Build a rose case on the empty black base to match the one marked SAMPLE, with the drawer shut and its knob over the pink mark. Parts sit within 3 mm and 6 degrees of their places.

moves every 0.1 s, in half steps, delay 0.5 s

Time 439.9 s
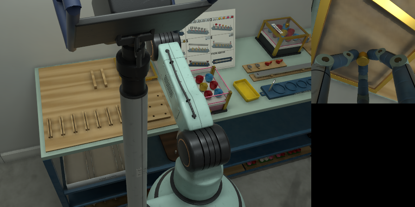C549 R492744526500600501405500470016t500483646i514508646m488507646e518651448

R500498500
hold
hold
R500490494
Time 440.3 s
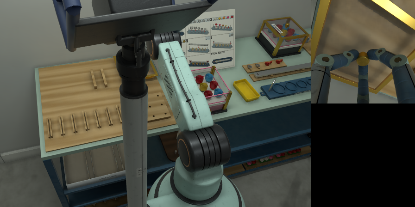C549 R492742527500600501405500470015t500483646i514508646m488507646e518650448

R502482490
R504470483
R505462476497500500500
R507454466
R508454458
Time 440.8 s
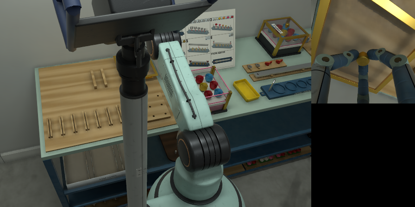C549 R492742526500600501405500470015t500483646i514508646m488507646e518649448

R509456454
R512458448499500499500
R514462447
R517464447
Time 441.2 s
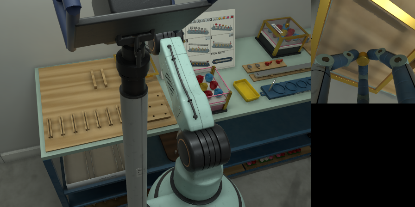C549 R493736523500600500405500470015t500483646i514508646m488507646e519642446

R522468447499502499500
R528468447
R535472452496500498500
R543474455496500498500
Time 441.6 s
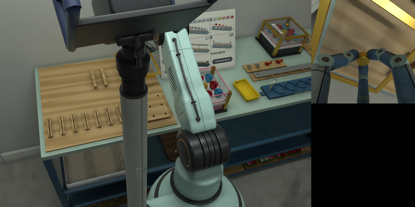C549 R495727513500600500405500470015t500483646i514508646m489507646e520627439

R547478460
R550478463i472481478m525485481
R551482467
R554486473
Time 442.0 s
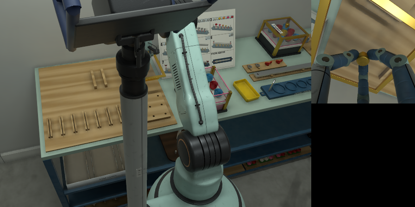C549 R501719500501600500404501471015t500483646i514508646m489507646e525611428

R559490476499502499500
R562492479
R562494482499500499500
R563494486
